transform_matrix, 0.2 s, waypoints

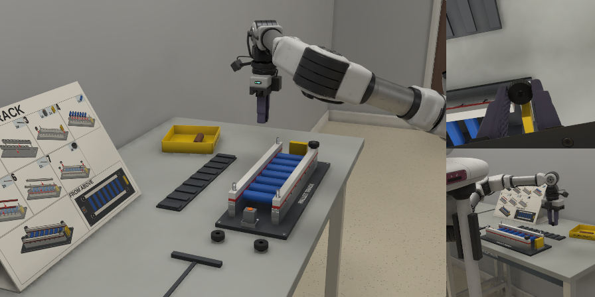R 646 -311 943, 1 0 -100, -37 -93 0, 26. Base. Camera 812 1077 1354, -4 -94 -34, -100 4 -1
matrix: 0.928 -0.373 0.006 0.646 -0.373 -0.928 -0.001 -0.311 0.006 -0.001 -1.000 0.943; gripper: 0.026
base: 0.000 0.000 0.000

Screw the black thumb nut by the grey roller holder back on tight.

matrix: 0.992 0.123 -0.002 0.635 0.123 -0.992 -0.002 -0.294 -0.002 0.002 -1.000 0.942; gripper: 0.000
